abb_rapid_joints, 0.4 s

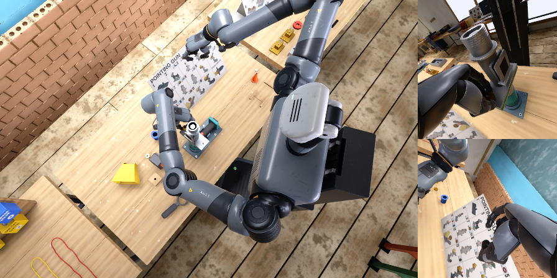R joints 40 121 -60 135 89 -23 17, 470 -372 333, 0 0 -100, 94 34 0, 16, tips 17 24 108, 26 68 109, 6 44 75, -13 40 66. L joints 67 7 -66 62 100 -96 -87, 450 -99 186, -7 15 -99, 91 41 0, 16, tips 17 -30 123, 25 -65 124, 6 -62 124, -13 -40 58. Torso joints 749. Base. Camera 229 252 1302, 8 -28 -96, -96 -28 0
T_ROB_R: MoveAbsJ [39.9,121.3,-60.1,134.5,88.7,-23.2,17.2], vmax, fine, tool0;
T_ROB_R: g_MoveTo 15.7;
T_ROB_R: Set_thumb [17.2,23.6,108.0];
T_ROB_R: Set_index [25.9,68.0,109.1];
T_ROB_R: Set_middle [5.6,43.6,74.7];
T_ROB_R: Set_ring [-13.1,40.4,66.4];
T_ROB_L: MoveAbsJ [66.8,6.6,-65.7,61.9,100.4,-95.7,-87.4], vmax, fine, tool0;
T_ROB_L: g_MoveTo 16.3;
T_ROB_L: Set_thumb [17.3,-30.5,123.4];
T_ROB_L: Set_index [25.1,-64.5,124.1];
T_ROB_L: Set_middle [5.6,-62.0,123.7];
T_ROB_L: Set_ring [-13.3,-40.5,58.5];
Set_torso [748.7];
Set_base [0.0,0.0,0.0];

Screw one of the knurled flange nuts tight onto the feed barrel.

T_ROB_R: MoveAbsJ [40.0,121.5,-60.2,134.6,89.0,-23.1,16.9], vmax, fine, tool0;
T_ROB_R: g_MoveTo 15.5;
T_ROB_R: Set_thumb [17.2,23.3,108.1];
T_ROB_R: Set_index [26.1,67.7,109.3];
T_ROB_R: Set_middle [5.6,43.6,74.8];
T_ROB_R: Set_ring [-13.3,40.0,65.9];
T_ROB_L: MoveAbsJ [59.7,18.6,-64.0,79.3,97.7,-78.8,-59.5], vmax, fine, tool0;
T_ROB_L: g_MoveTo 21.2;
T_ROB_L: Set_thumb [16.8,-28.4,123.0];
T_ROB_L: Set_index [25.2,-68.1,124.2];
T_ROB_L: Set_middle [5.6,-65.7,123.9];
T_ROB_L: Set_ring [-13.3,-40.5,60.2];
